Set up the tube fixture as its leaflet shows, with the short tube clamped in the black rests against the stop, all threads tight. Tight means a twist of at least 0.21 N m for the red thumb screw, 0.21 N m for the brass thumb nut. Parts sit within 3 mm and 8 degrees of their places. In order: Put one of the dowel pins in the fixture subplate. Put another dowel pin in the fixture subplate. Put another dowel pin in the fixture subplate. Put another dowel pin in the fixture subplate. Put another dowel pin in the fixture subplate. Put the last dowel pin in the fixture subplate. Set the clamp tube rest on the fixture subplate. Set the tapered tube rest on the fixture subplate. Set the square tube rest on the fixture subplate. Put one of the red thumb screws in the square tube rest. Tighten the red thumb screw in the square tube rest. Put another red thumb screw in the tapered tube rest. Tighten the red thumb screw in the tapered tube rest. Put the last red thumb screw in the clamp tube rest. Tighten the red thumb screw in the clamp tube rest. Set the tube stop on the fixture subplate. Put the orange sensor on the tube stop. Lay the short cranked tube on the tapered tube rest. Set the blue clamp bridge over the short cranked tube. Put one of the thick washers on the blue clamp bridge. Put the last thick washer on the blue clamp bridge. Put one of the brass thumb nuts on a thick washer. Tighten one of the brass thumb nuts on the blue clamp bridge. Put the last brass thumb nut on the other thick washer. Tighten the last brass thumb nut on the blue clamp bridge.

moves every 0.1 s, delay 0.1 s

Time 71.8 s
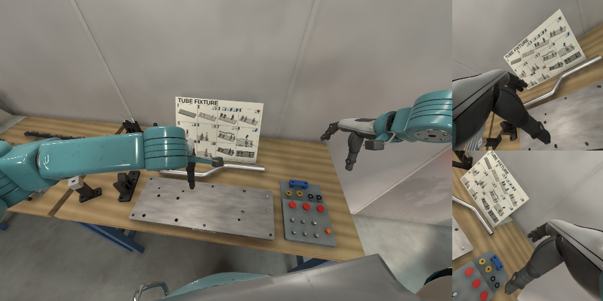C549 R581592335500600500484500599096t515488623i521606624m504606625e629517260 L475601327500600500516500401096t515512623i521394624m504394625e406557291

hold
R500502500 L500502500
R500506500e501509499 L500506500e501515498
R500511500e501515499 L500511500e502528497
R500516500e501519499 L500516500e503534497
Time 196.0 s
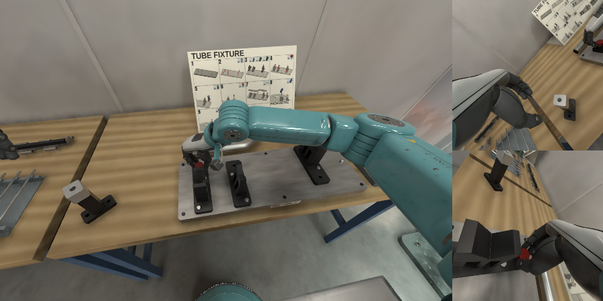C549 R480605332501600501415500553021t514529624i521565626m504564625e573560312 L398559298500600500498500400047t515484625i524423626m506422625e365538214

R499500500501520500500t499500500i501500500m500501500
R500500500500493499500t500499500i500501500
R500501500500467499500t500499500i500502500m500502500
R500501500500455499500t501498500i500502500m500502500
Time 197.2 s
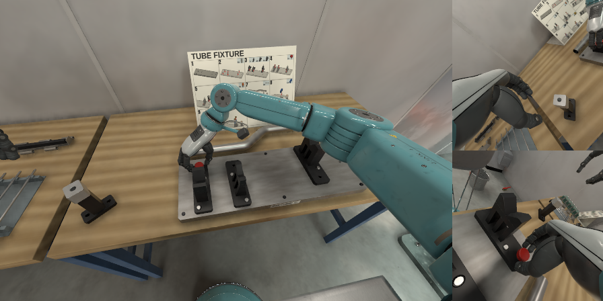C549 R480606333500600502420501440029t515525624i521568625m504569625e555557314 L398560298500600500499500400047t515484625i524423626m506422625e365538214

R500500499500448499500t500504500i500501500m500496500e436481494
R500500499500453499500t501506499i500496499m500499500
R500499500t502522493i499487496m500495498
R500500500501500498500t503533486i499478492m500491496e499496501
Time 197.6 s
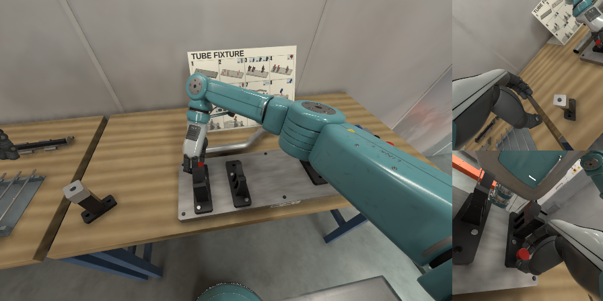C549 R479605333499600500477500403023t516527624i521566625m504565625e533551311 L398560298500600500499500400047t515484625i524423626m506422625e365538214

R501500500501524499500t502533486i499479492e533503510
R500500500501541499500i499478492m501492497
R500500500501548500500t502524491i499483494m501495498
R500500500500550501500t502520493i500486496m501496499
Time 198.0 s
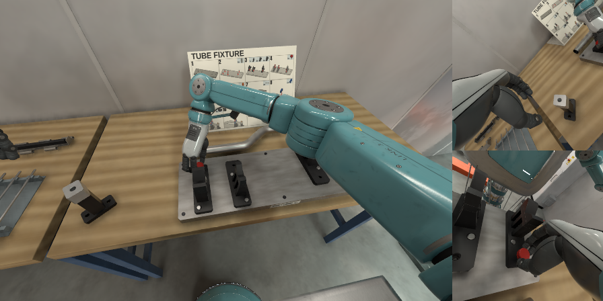C549 R480606333501600501448502415019t515530624i521565625m504563624e545553314 L398560298500600500498500400047t515484625i524423626m506422625e365538214

R500500500500550501500m500496499
R500500500500549501500
R500500500500546501500t503519494
R500500499500544501500t503517495i498488496m500497499
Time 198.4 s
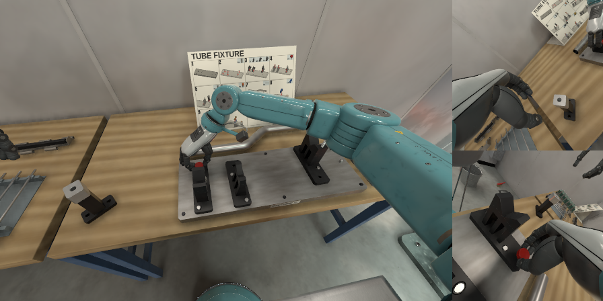C549 R480606333501600502404502472019t514530624i522565625m504563624e567555315 L398560298500600500498500400047t515484625i524423626m506422625e365538214

R499500499500544501500t503516495e514512495
R500500499500546501500t503516495e504528492
R500500500500548501500i499489497
R499500500500549501500t503515496
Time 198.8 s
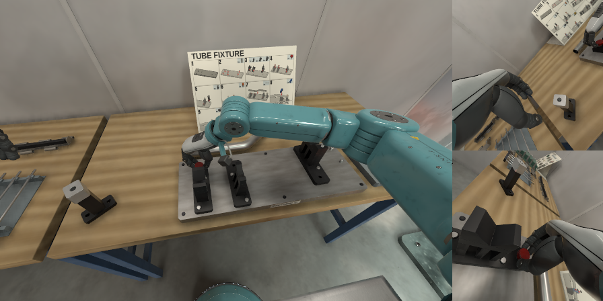C549 R480605332501600502407500537020t514529624i521565625m504563624e573559312 L398560298500600500498500400047t515484625i524423626m506422625e365538214

R499500501500538501500t501507499i500495499m500499500
R500500501500521500500t499500500i500500499m500501500
R500500500500508500500t500499500i500501500
Ri500502500m500502500
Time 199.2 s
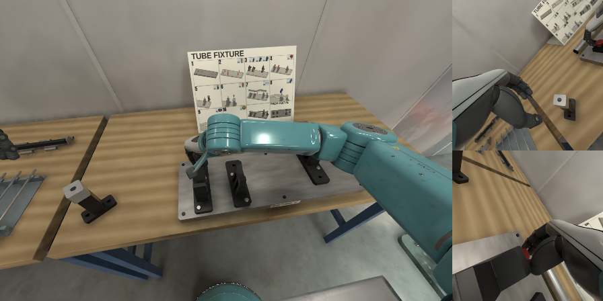C549 R480605333500600501439499579023t514527624i521566625m504564624e568565312 L398560298500600500499500400047t515484625i524423626m506422625e365538214

Rt501499499i500502500m500503500
R500500500500500499500t501497500i500504500m500504500
Rt501497500
Rt500497500i500501500
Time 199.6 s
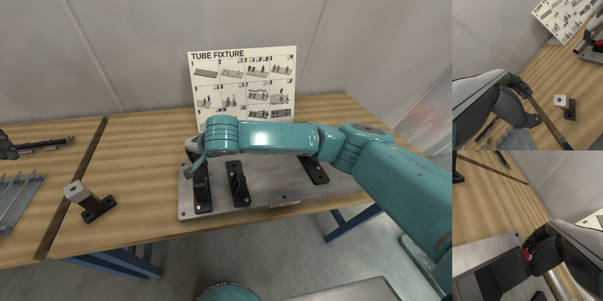C549 R479605333500600502440499580028t514525624i521570625m504568624e568565312 L398560298500600500498500400047t515484625i524423626m506422625e365538214

R500501500500485499500t500498500m500502500
R500501500500464499500t501499500i500500501
R501500501499454500500i500501500
R501499501499453500500m500501501e510483504
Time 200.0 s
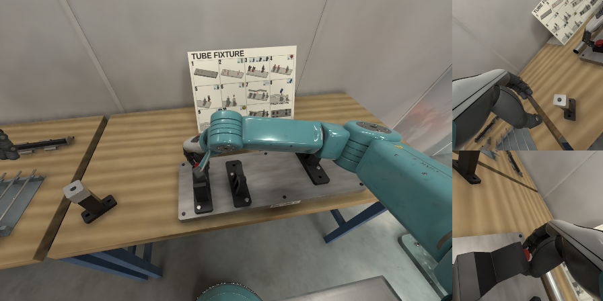C549 R479606332501600502422500563032t514523624i521570625m504570624e571563312 L398560298500600500499500400047t515484625i524423626m506422625e365538214

R500499501500454500500
R499499501500455500500
R499499500499455500500
R500500500499452500500
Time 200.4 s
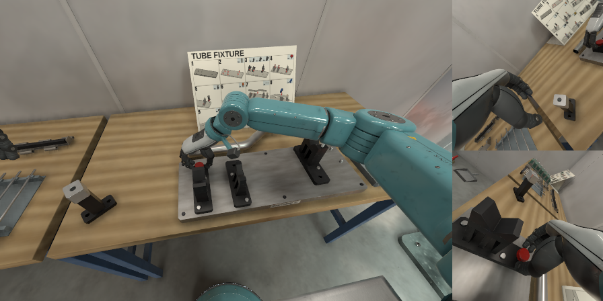C549 R480605333501600502400501499033t515523624i521571625m504571625e571558313 L398559298500600500499500400047t515484625i524423626m506422625e365538214

R500500500500449500500t500503500i500498500m501496500
R499500500500448500500t500504500i500496500m501495500
R499500500500448499500t500504500m500495500
R499500499500448499500t500503500i500496500m500496500e436480494
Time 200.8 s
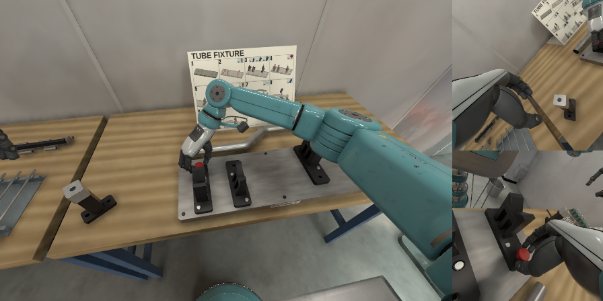C549 R480605333500600501426501432028t515525624i521569625m504568625e555558314 L398559298500600500499500400047t515484625i524423626m506422625e365538214

R500500499501453499500t500503500i500496500
R500498500501475499500i500498499m500499499
R500499500501500499500t501516496i499491498m500495498e498495501
R501500501501524499500t502529489i499484494m500492496e532502509
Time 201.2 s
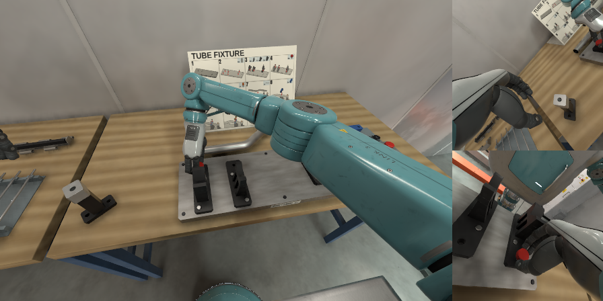C549 R480605332499600500478500402024t516526625i521565625m504564625e534551311 L398559298500600500499500400047t515484625i524423626m506422625e365538214

R501500501501541499500t503532487i499482493m500491496
R500500500501548500500t503530488i499481493m500490496
R500500500500550501500t503528490i499482494m501491497
R500500500500550501500t503526491i499483495
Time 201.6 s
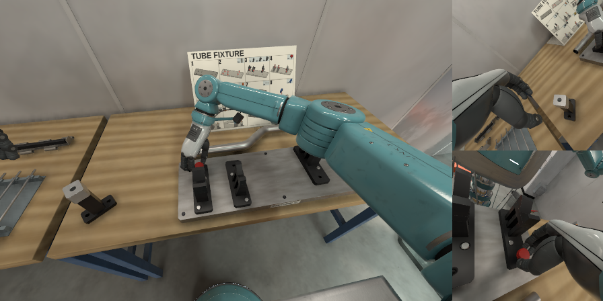C549 R479606333501600502433502425019t515529624i521565625m504562624e551554315 L398560298500600500498500400047t515484625i524423626m506422625e365538214

R500500500500549501500t503523492i500486496m501493498
R500500500500547501500t503520493i500488496m500494498
R500500500500544501500t502515496i499491498m500495499
R500500499500544501500t502512497i499493498m500496499e514512495
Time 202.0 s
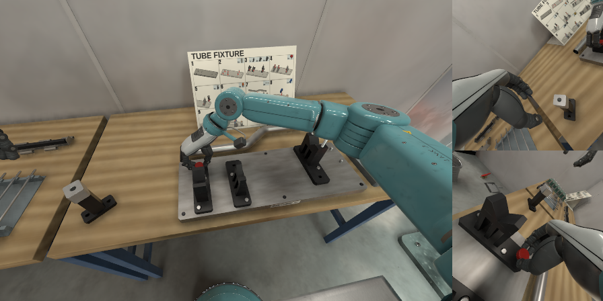C549 R479605333501600502401502489020t515529624i522564625m504563625e570555314 L398560298500600500498500400047t515484625i524423626m506422625e365538214

R500500499500546501500t502511497i499494498e505529492
R500501500500548501500t502510497
R500501500500549501500t502509498i499495499m500497499
R500500500500538501500t501504499i500498499m500499499
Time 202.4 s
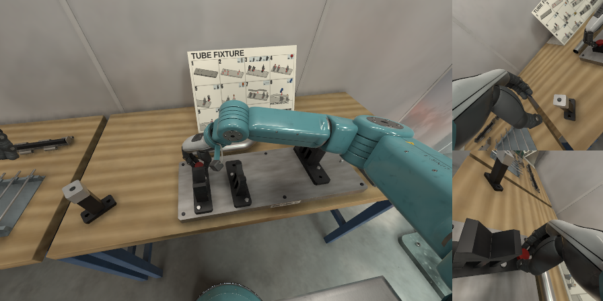C549 R480605332501600501415500553020t514528624i521565625m504563625e572562312 L398559298500600500498500400047t515484625i524423626m506422625e365538214

R500500500500520500500t499500500i501500500m500501500
R500501500500493499500t500499500i500501500
R500501500500467498500t500499500i500502500m500502500
R501500500499454499500t501498500i500503500m500502500
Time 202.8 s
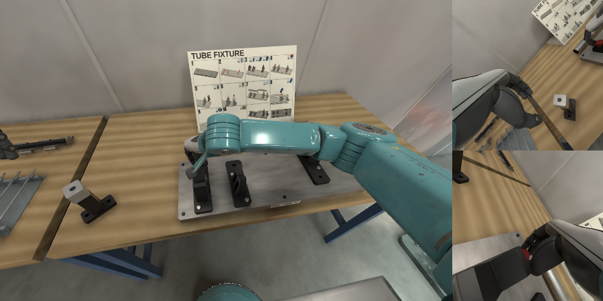C549 R479605332500600502433499574023t514527624i522566625m504564625e569564312 L398559298500600500499500400047t515484625i524423626m506422625e365538214

R501500500499453500500t500496500i500504500m500504500e510483503
R500500501500455500500i500504500m500506500
R499499501500455500500t501498500i500502500
R499500501499454499500
